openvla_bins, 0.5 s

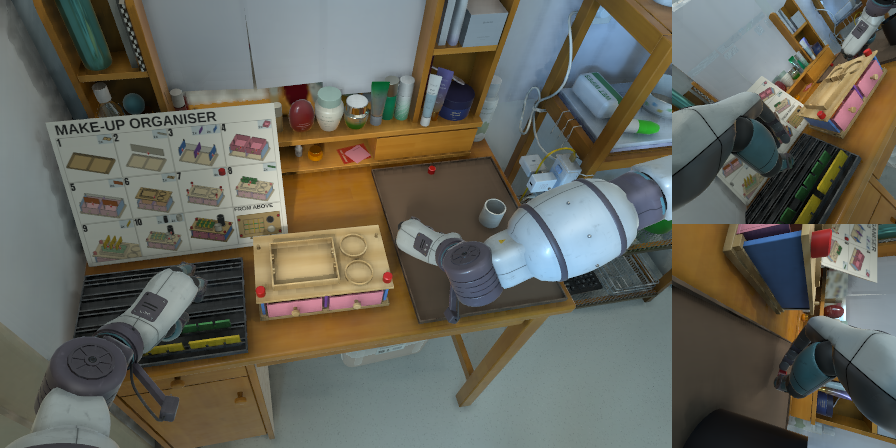R 200 21 1019, 36 -15 92, -87 -40 28, 3, tips 23 41 154, 24 73 155, 9 55 83. L -249 137 782, -7 22 97, -35 91 -23, 20, tips 21 -38 153, 29 -78 155, 5 -78 154. Base. Camera 1605, 4 -61 -79

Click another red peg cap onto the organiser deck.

128 134 136 128 128 128 0 128 128 128 128 128 128 128 128 128 128 128 128 128 128 128 44 128 128 128 128 128 128 128 128 128 128 128 128
